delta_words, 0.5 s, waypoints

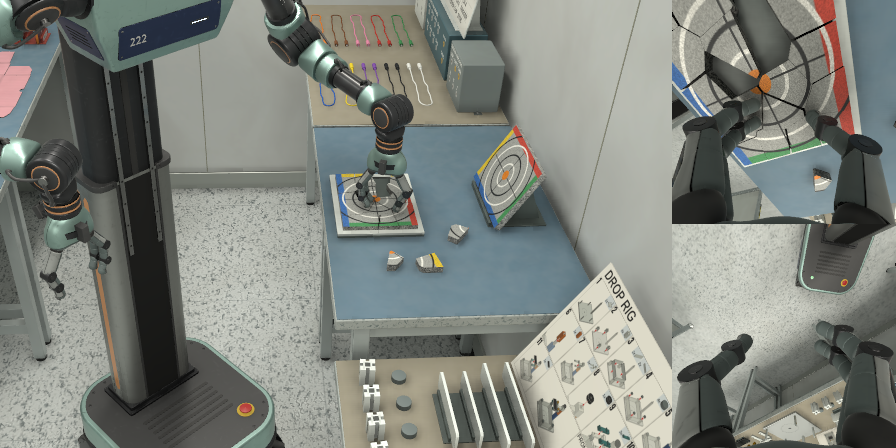R -423 946 1118, 2 100 2, 54 -2 84, 70, tips 0 -44 146, 12 43 147, -12 43 147. L 147 1069 1560, -2 100 0, 93 2 -36, 50, tips 0 33 145, 12 -34 146, -12 -34 147. Base. Camera 1111, 2 59 81, 100 -4 0

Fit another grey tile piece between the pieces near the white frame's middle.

R right 0 tipaway 0 open 1t500500500i500500500m500500500 L up 1 tipaway 0 open 11t500508500i500497500m500497500 B500500500
